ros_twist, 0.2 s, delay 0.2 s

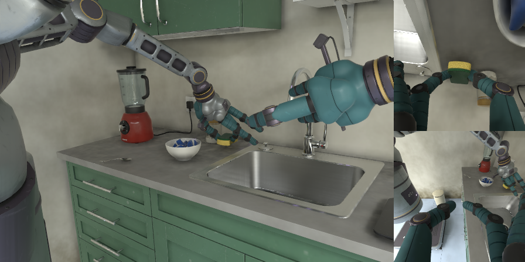R 580 -319 1183, 1 94 -35, 100 -1 0, 19, tips 0 -25 232, 37 164 207, 0 22 235, -37 164 206. L 1075 133 969, 54 -1 -84, -11 99 -8, 43, tips 0 37 232, 37 -156 214, 0 -34 236, -37 -159 212. Camera -82 -665 1332, 75 62 -23, 63 -78 -4

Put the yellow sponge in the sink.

right_twist: {linear: {x: 0.000, y: 0.001, z: 0.000}, angular: {x: 0.00, y: 0.00, z: 0.00}}
right_gripper: {position: 0.019}
right_thumb: {thumb_x: 0.000, thumb_y: 0.000, thumb_z: 0.000}
right_index: {index_x: 0.000, index_y: 0.000, index_z: 0.000}
right_middle: {middle_x: 0.000, middle_y: 0.000, middle_z: 0.000}
right_ring: {ring_x: 0.000, ring_y: 0.000, ring_z: 0.000}
left_twist: {linear: {x: -0.066, y: -0.212, z: -0.002}, angular: {x: -0.01, y: -0.03, z: -0.08}}
left_gripper: {position: 0.028}
left_thumb: {thumb_x: 0.000, thumb_y: 0.000, thumb_z: 0.000}
left_index: {index_x: 0.000, index_y: -0.007, index_z: -0.007}
left_middle: {middle_x: 0.000, middle_y: 0.000, middle_z: 0.000}
left_ring: {ring_x: 0.000, ring_y: -0.006, ring_z: -0.006}
